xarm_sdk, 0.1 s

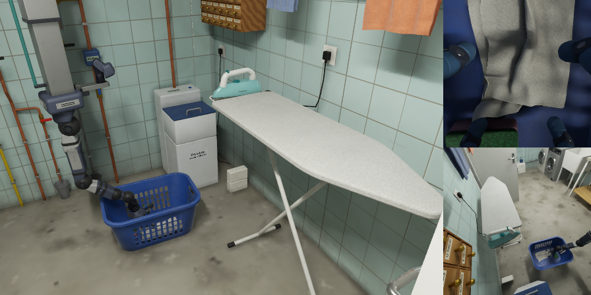R 259 -118 61, 25 -12 -96, -85 -51 -16, 110, tips 0 -63 147, 63 0 146, 0 63 147, -63 0 147. Base. Camera -325 -1687 1466, 54 70 -47, 78 -62 -2
arm.set_servo_cartesian([258.8, -118.3, 61.3, -170.6, -13.1, -61.3])
arm.set_gripper_position(624)
arm.move_thumb(0.0, -63.1, 146.7)
arm.move_index(63.0, -0.1, 146.4)
arm.move_middle(-0.2, 63.1, 146.8)
arm.move_ring(-62.8, 0.2, 146.5)
base.move(0.0, 0.0, 0.0)

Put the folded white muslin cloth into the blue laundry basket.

arm.set_servo_cartesian([258.8, -118.4, 76.3, -170.6, -13.1, -61.3])
arm.set_gripper_position(623)
arm.move_thumb(0.0, -63.5, 146.3)
arm.move_index(63.1, -0.1, 146.3)
arm.move_middle(-0.2, 63.2, 146.7)
arm.move_ring(-62.9, -0.5, 146.9)
base.move(0.0, -0.1, 0.0)
